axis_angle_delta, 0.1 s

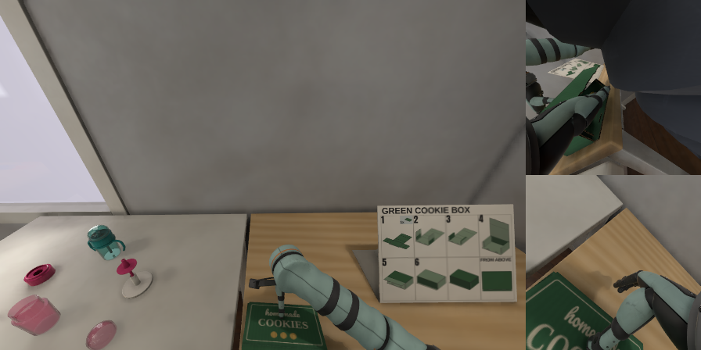R 430 0 829, -33 0 -94, 94 -3 -33, 81, tips 12 -7 102, 18 89 104, 3 90 105. L 247 85 760, 10 -21 -97, -42 88 -23, 21, tips 47 -87 63, 23 -122 80, 4 -119 95. Base. Camera 160 13 1382, 87 11 -48, 12 -99 -2

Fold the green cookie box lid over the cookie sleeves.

right position: -0.3 0.1 -1.0; rotation: 0.92 0.39 0.00 0.4; thumb: 0.1 0.1 0.1; index: 0.0 0.0 0.0; middle: 0.0 0.0 0.0
left position: 0.5 -0.4 0.8; rotation: 0.63 0.73 -0.24 0.3; gripper: 2.4; thumb: 0.0 0.0 0.0; index: 0.0 0.0 0.0; middle: -0.1 -0.8 -0.8
base: 0.0 0.0 0.0
